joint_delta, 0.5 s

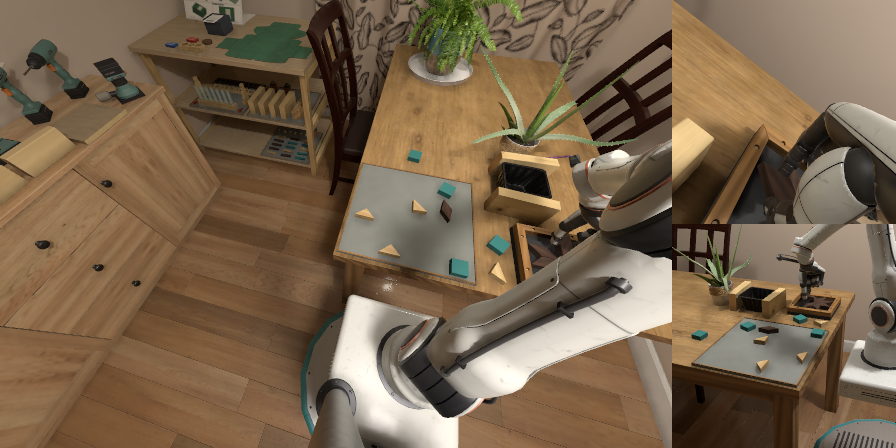R joints 33 14 113 -61 50 77, 481 -388 67, -1 1 -100, 1 -100 -1, 13, tips 22 44 176, 22 93 177, 9 64 89, -15 61 79, -31 60 72. Torso joints 377. Base. Camera 7 174 669, 50 14 -85, 27 -96 0

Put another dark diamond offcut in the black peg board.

R503524503483477536487t502516495i503484495m500500501r500500500l501500500 B500500500
